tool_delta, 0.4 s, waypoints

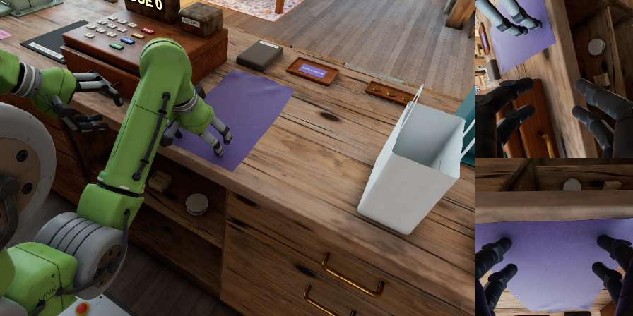R -49 492 547, 20 91 36, -87 -1 50, 98, tips 18 -56 147, 18 58 146, -18 56 147, -18 -55 147. L -262 437 563, 59 67 45, -54 74 -41, 46, tips 18 31 146, 18 -31 147, -18 -31 147, -18 31 147. Camera 1414, 5 71 70, 100 -7 0

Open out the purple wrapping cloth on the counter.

R528501498503499500487t500501500i500497501m500500500r500500500 L501499500500500499499i500500500m500500500r500500500
